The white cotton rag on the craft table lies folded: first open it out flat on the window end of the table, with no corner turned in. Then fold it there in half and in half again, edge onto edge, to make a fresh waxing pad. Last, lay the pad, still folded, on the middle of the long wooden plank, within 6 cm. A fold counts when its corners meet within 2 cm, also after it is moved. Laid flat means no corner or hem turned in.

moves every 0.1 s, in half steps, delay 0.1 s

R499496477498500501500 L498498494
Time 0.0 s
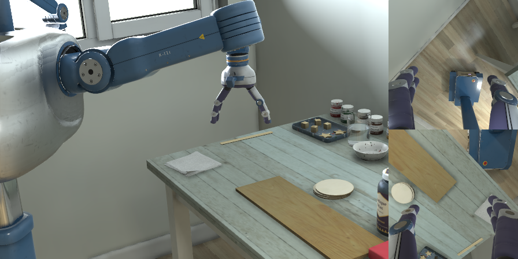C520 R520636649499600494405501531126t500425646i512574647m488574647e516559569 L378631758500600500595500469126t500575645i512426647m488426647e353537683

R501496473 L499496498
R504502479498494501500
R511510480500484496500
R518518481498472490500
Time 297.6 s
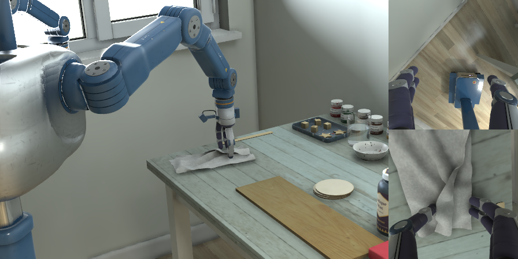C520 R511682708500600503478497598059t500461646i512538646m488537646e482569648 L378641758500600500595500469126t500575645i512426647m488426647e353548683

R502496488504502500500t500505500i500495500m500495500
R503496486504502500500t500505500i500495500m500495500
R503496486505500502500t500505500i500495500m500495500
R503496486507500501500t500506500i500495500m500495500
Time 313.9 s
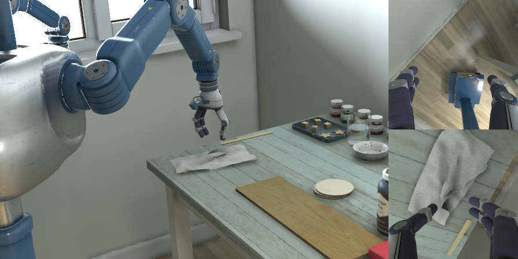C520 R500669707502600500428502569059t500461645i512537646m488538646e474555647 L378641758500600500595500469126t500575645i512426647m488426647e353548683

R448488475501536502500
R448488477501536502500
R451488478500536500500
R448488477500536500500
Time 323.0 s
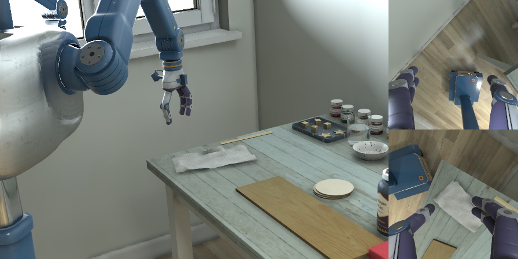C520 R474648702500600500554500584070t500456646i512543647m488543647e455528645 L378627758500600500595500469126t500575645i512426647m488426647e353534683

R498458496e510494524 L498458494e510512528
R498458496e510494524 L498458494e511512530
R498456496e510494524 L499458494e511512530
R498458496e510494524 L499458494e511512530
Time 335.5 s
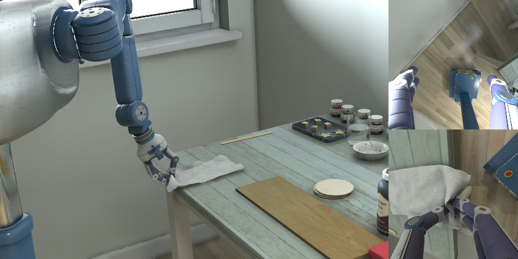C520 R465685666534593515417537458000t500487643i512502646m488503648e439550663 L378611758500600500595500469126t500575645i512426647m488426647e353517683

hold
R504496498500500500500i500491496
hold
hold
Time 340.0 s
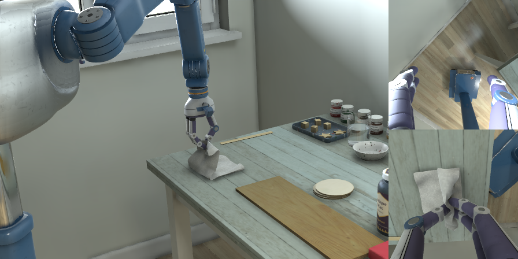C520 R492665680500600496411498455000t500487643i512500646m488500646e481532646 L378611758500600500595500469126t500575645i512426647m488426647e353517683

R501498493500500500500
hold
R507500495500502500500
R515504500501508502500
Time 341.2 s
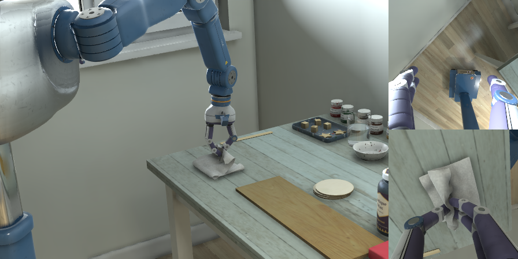C520 R504674686489599497403489480000t500487643i512500645m488500646e489546645 L378611758500600500595500469126t500575645i512426647m488426647e353517683

hold
hold
hold
hold
R510506498499498503500
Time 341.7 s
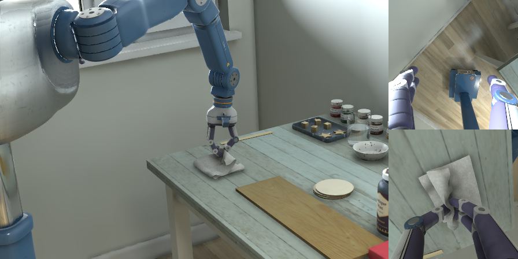C520 R505675686488599498402488483000t500487643i512500645m488500646e489548645 L378611758500600500595500469126t500575645i512426647m488426647e353517683

R520514502498494505500
R523516503499492507500
R519516503499494507500
R513516501498494505500
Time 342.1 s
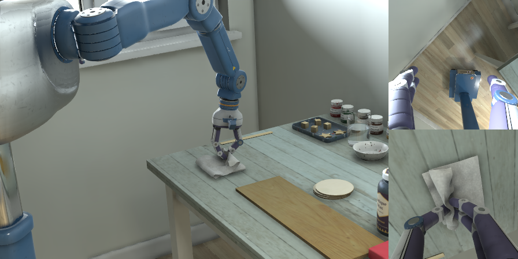C520 R509679688484599497404483479000t500487643i512500645m488500646e490553645 L378611758500600500595500469126t500575645i512426647m488426647e353517683

R508514499499496503500
R505508496
R502500495
hold
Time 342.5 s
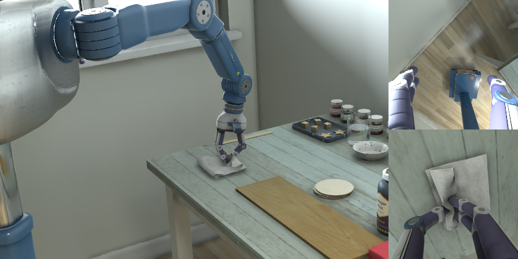C520 R510682689481598495405481477000t500487643i512500645m488500646e490560646 L378611758500600500595500469126t500575645i512426647m488426647e353517683

hold
R493480490502496495500
R485462487502492490500
R477450482503490486500
R466446478501488487500
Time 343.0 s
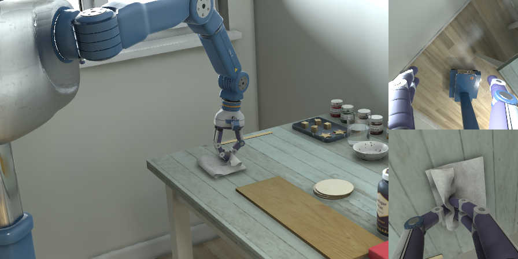C520 R509679688484599496405483474000t500487643i512500645m488500646e490554646 L378611758500600500595500469126t500575645i512426647m488426647e353517683

R456446473498486486500
R450454471498486486500
R447468469496488486500
R446480467494490487500
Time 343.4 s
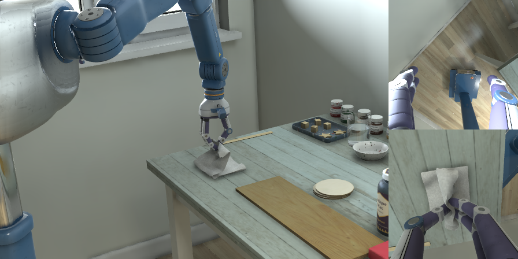C520 R501669685494600496406493465000t500487643i512500645m488500646e486538645 L378611758500600500595500469126t500575645i512426647m488426647e353517683

R449492468495490489500
R452504469496492491500
R459512472497494493500
R468518477496494495500
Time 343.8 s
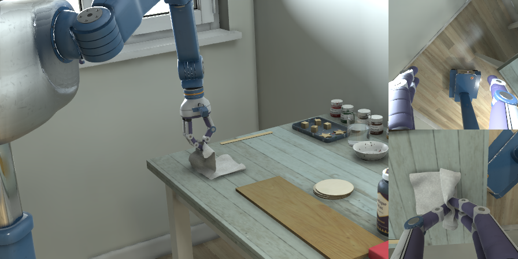C520 R489666678504600493410500457000t500487643i512500645m488500646e477532648 L378611758500600500595500469126t500575645i512426647m488426647e353517683

R484512483
hold
hold
hold
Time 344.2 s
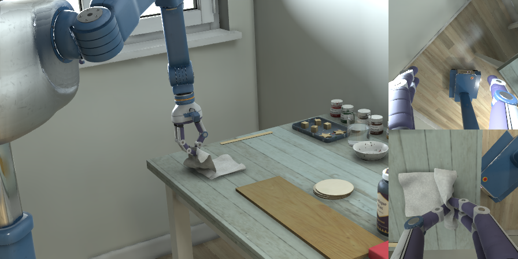C520 R484669676506599491411501455000t500487643i512500645m488500646e472533651 L378611758500600500595500469126t500575645i512426647m488426647e353517683

hold
hold
R488492488499500503500
R472488482496500506500
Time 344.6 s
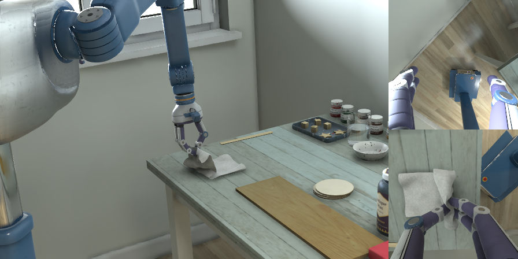C520 R484669676505599491411501455000t500487643i512500645m488500646e473533651 L378611758500600500595500469126t500575645i512426647m488426647e353517683

R464490477495500509500
R458496474496500511500
R461504476495500509500
R469510479495500509500
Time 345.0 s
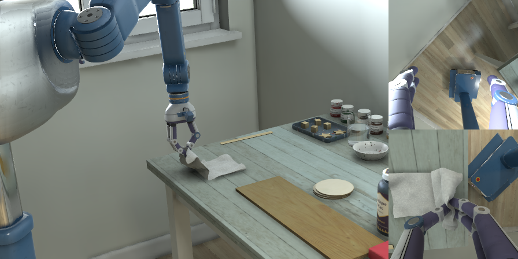C520 R477667672499599488411494455000t500487643i512500645m488500646e470531652 L378611758500600500595500469126t500575645i512426647m488426647e353517683

R484508487
R495502493
hold
hold
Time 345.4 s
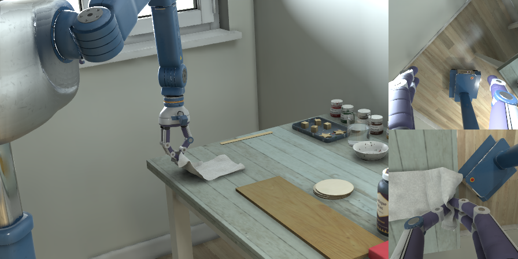C520 R472669670495599486411489455000t500487643i512500645m488500646e468532653 L378611758500600500595500469126t500575645i512426647m488426647e353517683

hold
R502498495
hold
R502498495
hold
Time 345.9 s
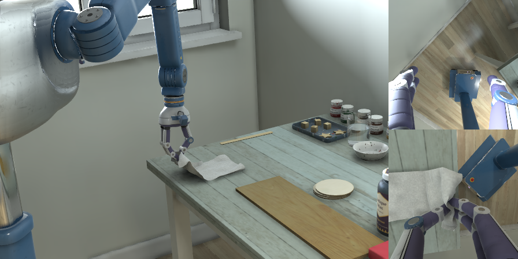C520 R472669670495599486411489455000t500487643i512500645m488500646e468532653 L378611758500600500595500469126t500575645i512426647m488426647e353517683

hold
R517496504501500497500
R536496513503500497500
R549496518506502498500
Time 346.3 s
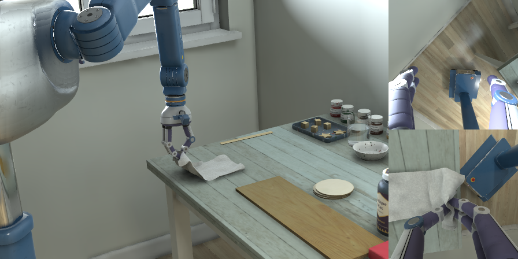C520 R475669671496599487411490455000t500487643i512500645m488500646e469532652 L378611758500600500595500469126t500575645i512426647m488426647e353517683

R557498521507506497500
R557498521508510499500
R557500521507514501500
R552506519506514504500
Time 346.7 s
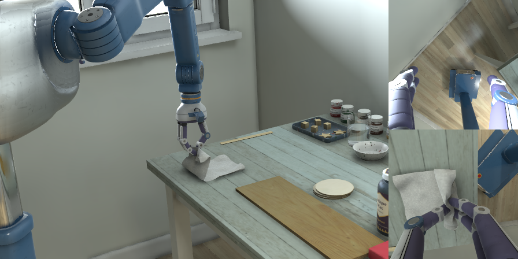C520 R485669676496600491409492458000t500487643i512500645m488500646e478534648 L378611758500600500595500469126t500575645i512426647m488426647e353517683

R547510517506514504500
R541514515504514505500
R538518512502512506500
R530518509501512506500
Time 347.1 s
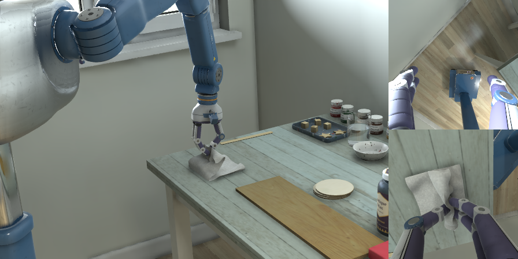C520 R496672681490599496406489469000t500487643i512500645m488500646e486539645 L378611758500600500595500469126t500575645i512426647m488426647e353517683

R522516506500510504500
R513510501499506503500
hold
R500496496
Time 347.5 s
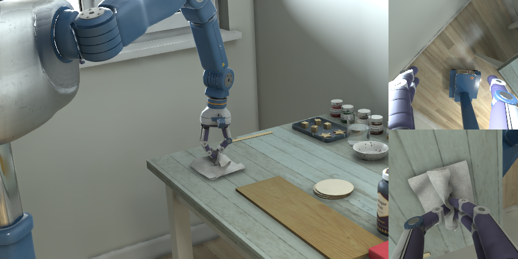C520 R500675683486599496404485474000t500487643i512500645m488500646e488545645 L378611758500600500595500469126t500575645i512426647m488426647e353517683

hold
hold
hold
R511506500499504503500
R519514503498506505500
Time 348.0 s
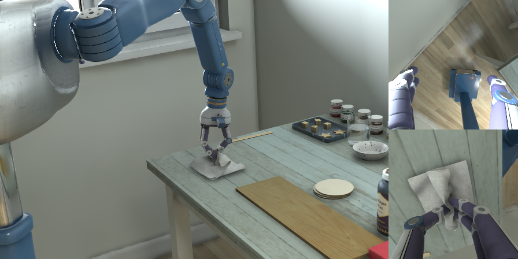C520 R500675683486599496404486474000t500487643i512500645m488500646e488545645 L378611758500600500595500469126t500575645i512426647m488426647e353517683

R518518501499504507500
R516518502499504507500
R513518501499504507500
R510514498498502505500
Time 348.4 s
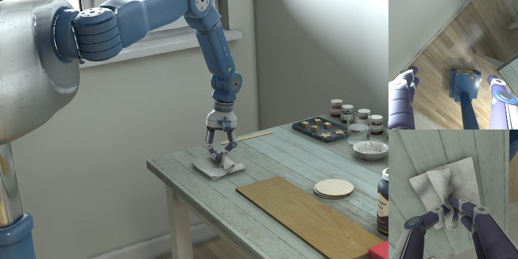C520 R503678685482598496404481477000t500487643i512500645m488500646e489552646 L378611758500600500595500469126t500575645i512426647m488426647e353517683

R505508496499500503500
R502500495
hold
hold
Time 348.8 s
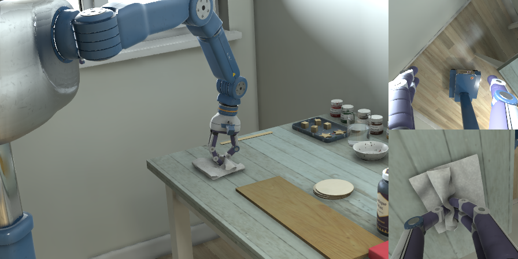C520 R504682686478597495405477478000t500487643i512500645m488500646e490557646 L378611758500600500595500469126t500575645i512426647m488426647e353517683

hold
hold
R500498496
hold
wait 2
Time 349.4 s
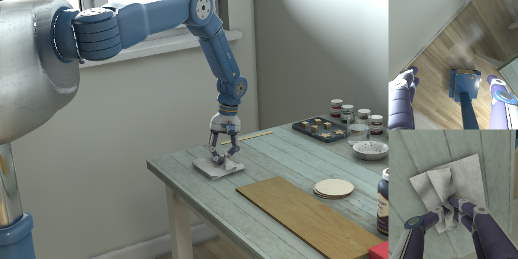C520 R505682686478597495405477478000t500487643i512500645m488500646e490557646 L378611758500600500595500469126t500575645i512426647m488426647e353517683

R510496498503498492500t500506497i500495497m500494496
R522496501504496483500t500497500i500508500m500507499
R529498502504496479500t500488502i500522502m500522501
R527498501505496481500t500484502i500526501m500526501
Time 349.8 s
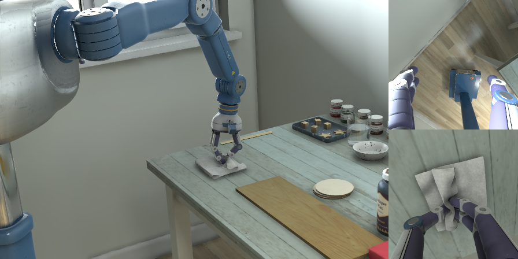C520 R508682687486599496404485476000t500486643i512504645m488502645e489556646 L378611758500600500595500469126t500575645i512426647m488426647e353517683

R516498497503498488500t500487502i500521501m500522501
Ri500511500
hold
R500496496
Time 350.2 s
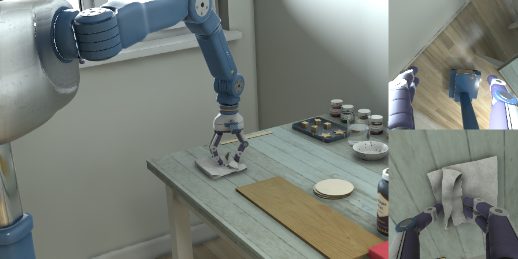C520 R511682688493600498404492474039t500471646i512527647m488527647e489555646 L378611758500600500595500469126t500575645i512426647m488426647e353517683

hold
hold
hold
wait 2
R499482494501498497500
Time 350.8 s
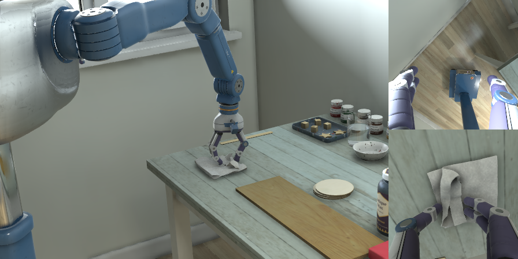C520 R511682688493600498404492474040t500471646i512528647m488528647e489555646 L378611758500600500595500469126t500575645i512426647m488426647e353517683

R499466492500496496500
R495454489502496495500
R488452481502496495500
R479454472501494493500
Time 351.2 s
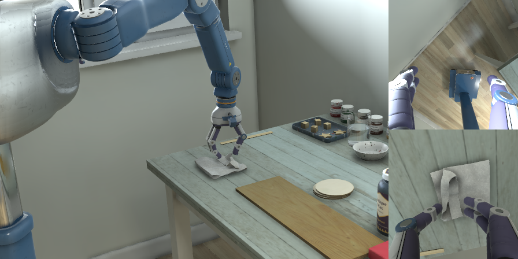C520 R510675687495600499404495472040t500471646i512528647m488528647e489549645 L378611758500600500595500469126t500575645i512426647m488426647e353517683

R471456463499492494500
R471464464499494494500
R478472470500496496500
R489482479
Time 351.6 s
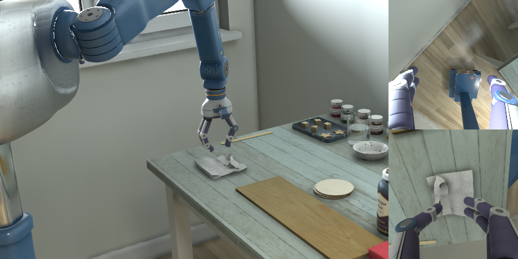C520 R504667681499600500406499467040t500471646i512528647m488528647e489537641 L378611758500600500595500469126t500575645i512426647m488426647e353517683

R498492486
R502496490497500499500
hold
hold
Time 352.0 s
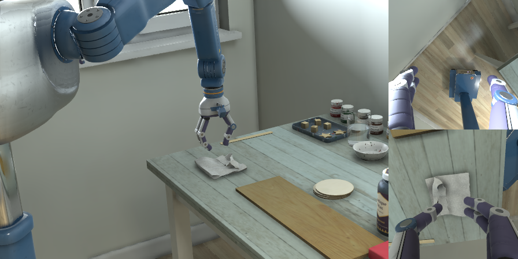C520 R503666680499600500406500466040t500471646i512528647m488528647e490534640 L378611758500600500595500469126t500575645i512426647m488426647e353517683

R499508492501498497500t500506500i500494500m500494500
R497520493502496495500t500512500i500488500m500488500
R498526494501494493500t500512500i500488500m500488500
R496526495501494493500t500503499i500498499m500498499
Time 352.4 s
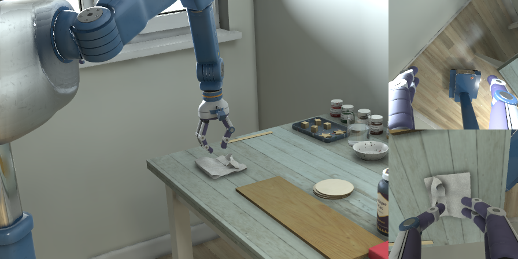C520 R503669680501600501407501464025t500478646i512521647m488521647e489536642 L378611758500600500595500469126t500575645i512426647m488426647e353517683

R496524495501494493500t500507497i500494498m500494498
R496524495501496493500t500503499i500498499m500498499
R497524493501496493500t500507498i500494499m500494499
R497524493502494495500t500509497i500492498m500492498
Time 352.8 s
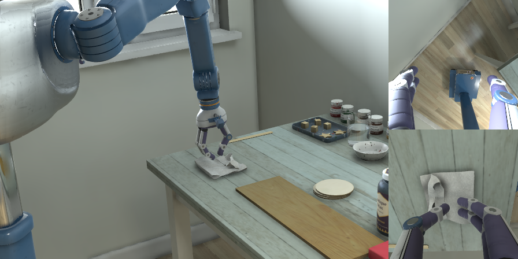C520 R502675681505600502408506460013t500485644i512515646m488516645e486540645 L378611758500600500595500469126t500575645i512426647m488426647e353517683

R495524493t500510497i500492498m500492498
R495524493501500497500t500495503i500503502m500503502
R497522493t500493504i500505503m500505503
R499518492501500497500i500505502
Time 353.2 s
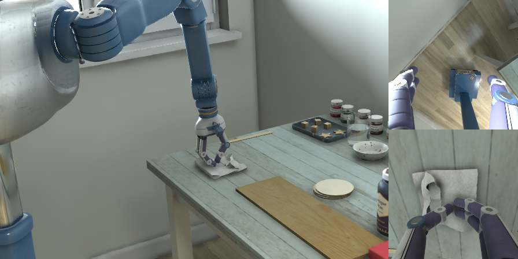C520 R501681682507600503409507458005t500489644i512511645m488511645e484545648 L378611758500600500595500469126t500575645i512426647m488426647e353517683

R500510491
R500500491t500499500
Rm500501500
hold
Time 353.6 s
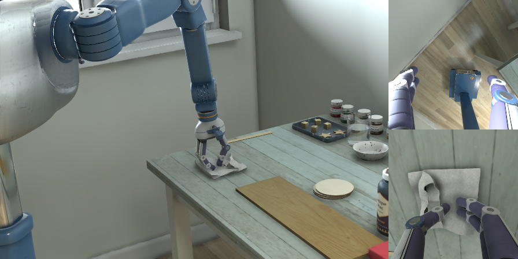C520 R501683682507600503410508458011t500485646i512513646m488513646e484548649 L378611758500600500595500469126t500575645i512426647m488426647e353517683

Rt500494500i500508501m500508501
R511498495498500501500t500490500i500514501m500514501
R517500499497500503500i500515501m500515501
R512500497i500513500m500513500
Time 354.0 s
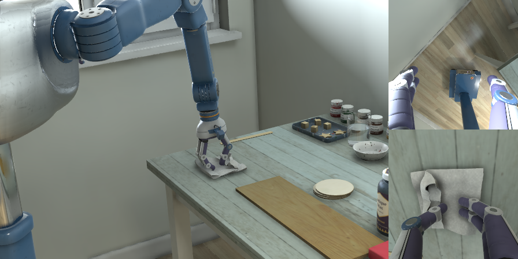C520 R502683683506600503410506458025t500478645i512520646m488520646e484548649 L378611758500600500595500469126t500575645i512426647m488426647e353517683

Ri500510500m500510500
R501500493i500507501
Rt500501500
Rt500507498i500496500m500496500
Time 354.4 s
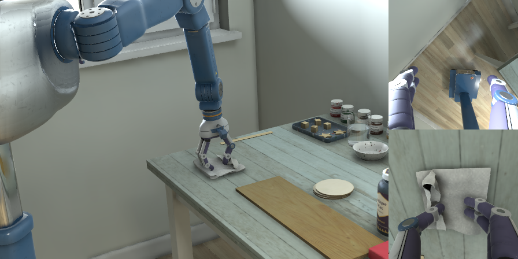C520 R503683683505600502410505458036t500475645i512528646m488529646e485549648 L378611758500600500595500469126t500575645i512426647m488426647e353517683

R504500494t500508498i500495500m500494500
R513500499498502501500t500501499i500498500m500498500
R520500502499502503500t500489501i500505501m500505501
Rt500483502i500510501m500510501
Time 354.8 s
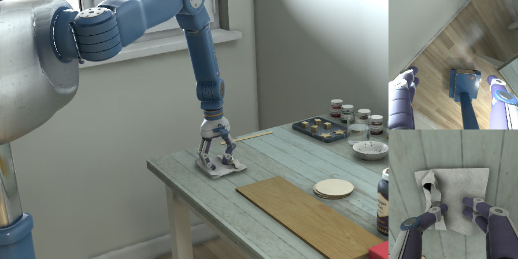C520 R504683684504600502409504458028t500480644i512525646m488525645e485550648 L378611758500600500595500469126t500575645i512426647m488426647e353517683

R507500495i500510501m500510501
R501500493499500498500t500491501i500509501m500508501
Rt500496500i500508501m500507501
Ri500507501m500506501
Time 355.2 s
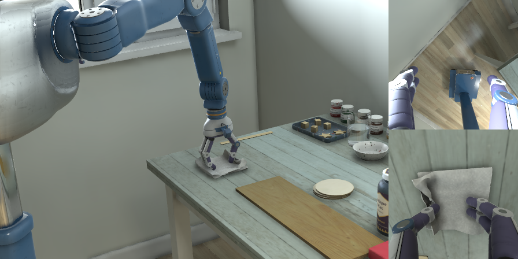C520 R506683684503600502409503458051t500465646i512533646m488533646e486550648 L378611758500600500595500469126t500575645i512426647m488426647e353517683

Ri500506501m500505501
hold
hold
hold
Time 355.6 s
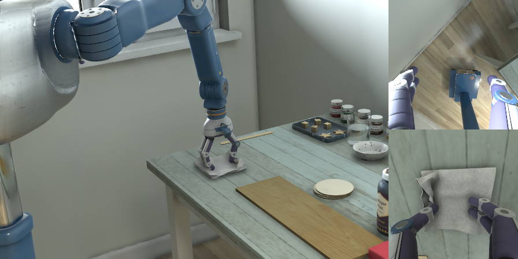C520 R506683684503600502409503458055t500464646i512536647m488536647e486550648 L378611758500600500595500469126t500575645i512426647m488426647e353517683

hold
R507502495t500493500i500510500m500510500
R512502497i500512500m500512500
R509502496i500511500m500511500
R504502494t500498500m500508500
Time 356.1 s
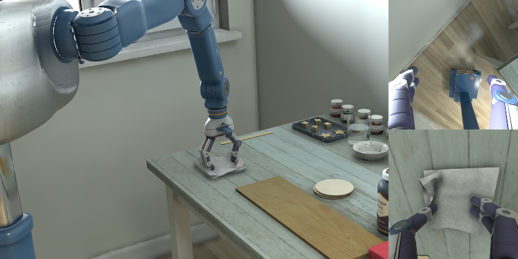C520 R507683685503600502409503458066t500459646i512542647m488542647e487551648 L378611758500600500595500469126t500575645i512426647m488426647e353517683

Rm500505500
Rt500504500i500498500m500498500
Rt500508499i500493500m500493500
R507502495t500506499i500494500m500494500
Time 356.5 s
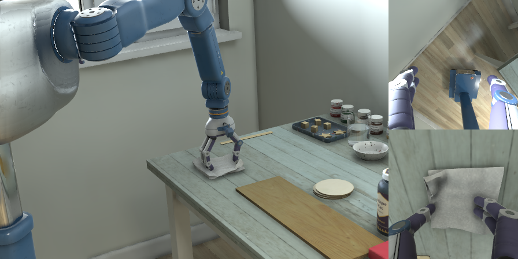C520 R507683685503600501409503458072t500458646i512546646m488547646e487551648 L378611758500600500595500469126t500575645i512426647m488426647e353517683

R514502498500500500500t500496500i500500501m500500501
R515502500t500487501i500506501m500506501
Rt500486500i500508500m500508500
Rt500490500i500506500m500506500
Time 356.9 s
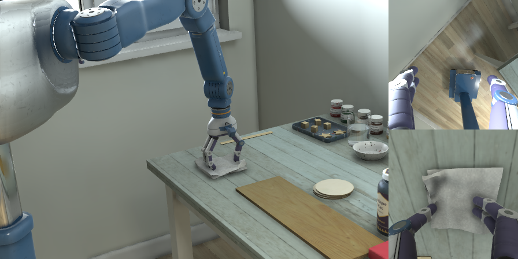C520 R508683686502600501409502458067t500460645i512545646m488545647e487552647 L378611758500600500595500469126t500575645i512426647m488426647e353517683

Ri500506500m500506500
hold
Ri500504500m500504500
hold
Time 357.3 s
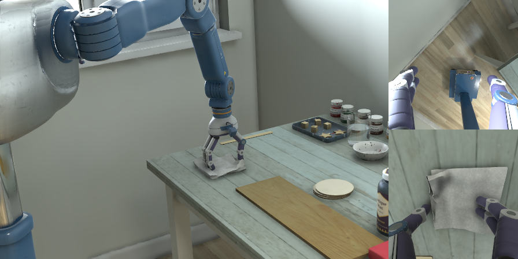C520 R509683686501600501409502458087t500448646i512552647m488552647e487552647 L378611758500600500595500469126t500575645i512426647m488426647e353517683

R501498493
R501488493i500501500m500501500
R501474493
R501456493i500499500m500499500
R500446491i500498500m500498500
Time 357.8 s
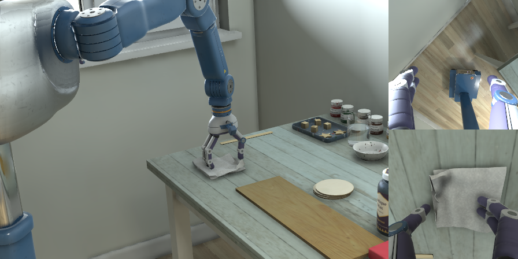C520 R509682686502600501409502458088t500448646i512553646m488553647e488550647 L378611758500600500595500469126t500575645i512426647m488426647e353517683

R501446493
R501454493
R501474493
hold
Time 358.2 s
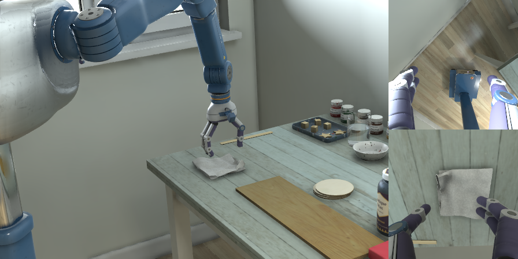C520 R509672686502600502409503458087t500448646i512552646m488552646e489541643 L378611758500600500595500469126t500575645i512426647m488426647e353517683

hold
hold
R503498492499510498500t500507500i500491500m500491500
R504498489500520500500t500511500i500488500m500488500
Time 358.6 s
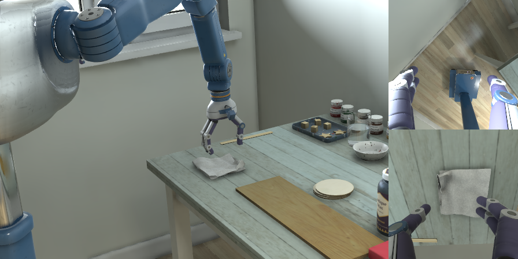C520 R509670686502600502409502458087t500448646i512552646m488552647e489540643 L378611758500600500595500469126t500575645i512426647m488426647e353517683

R504500489500528500500i500488500m500488500
R504502489503532501500t500507500i500488500m500488500
R504502489503534501500t500504500i500488500m500488500
R506502489501536502500t500505500i500488500m500488500
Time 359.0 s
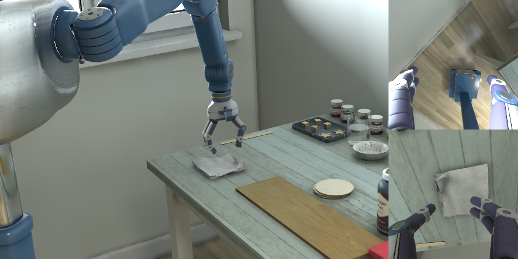C520 R510671685501600502403502475063t500458646i512538646m488538647e490541643 L378611758500600500595500469126t500575645i512426647m488426647e353517683

R506500489501536502500t500511500i500488500m500488500
R504500489503538501500t500512500i500489500m500489500
R504502489503536501500t500512500i500495500m500495500
R506502489501536502500t500508500i500499500m500499500
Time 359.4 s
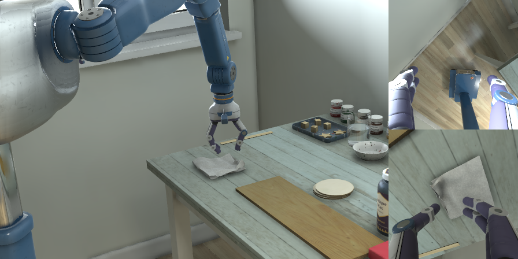C520 R510672685500600503400500502039t500468646i512524647m488524647e491542642 L378611758500600500595500469126t500575645i512426647m488426647e353517683

R506502489501536502500t500504499i500496499m500496499
R504504489501536502500t500505500i500498500m500498500
R502504490501536502500t500504499i500497499m500497499
R503502492501536502500t500503500i500500501m500499500
